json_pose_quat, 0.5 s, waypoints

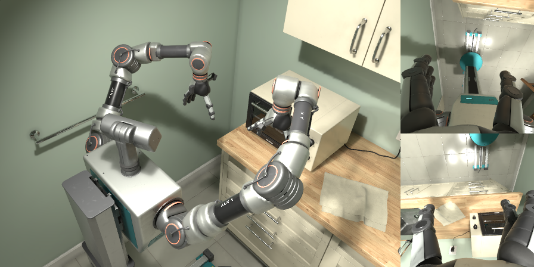R 484 -268 1348, 1 0 -100, 0 100 0, 126, tips 0 -76 145, 23 102 129, 0 74 147, -23 102 129. L 465 111 1295, 1 0 -100, 0 -100 0, 126, tips 0 76 145, 23 -74 147, 0 -74 147, -23 -74 147. Base. Camera -337 -778 2214, 50 55 -66, 74 -67 0
{"right": {"position": [0.484, -0.268, 1.348], "rotation": [0.003, 0.001, 1.000, 0.001], "gripper": 0.126, "thumb": [0.000, -0.076, 0.145], "index": [0.023, 0.102, 0.129], "middle": [0.000, 0.074, 0.147], "ring": [-0.023, 0.102, 0.129]}, "left": {"position": [0.465, 0.111, 1.295], "rotation": [0.000, -1.000, -0.001, -0.003], "gripper": 0.126, "thumb": [0.000, 0.076, 0.145], "index": [0.023, -0.074, 0.147], "middle": [0.000, -0.074, 0.147], "ring": [-0.023, -0.074, 0.147]}, "base": [0.000, 0.000, 0.000]}

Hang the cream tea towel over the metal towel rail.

{"right": {"position": [0.491, -0.267, 1.345], "rotation": [0.000, 0.001, 1.000, 0.000], "thumb": [0.000, -0.075, 0.145]}, "left": {"position": [0.472, 0.112, 1.292], "rotation": [0.000, -1.000, -0.001, 0.000]}, "base": [0.109, -0.001, 0.127]}
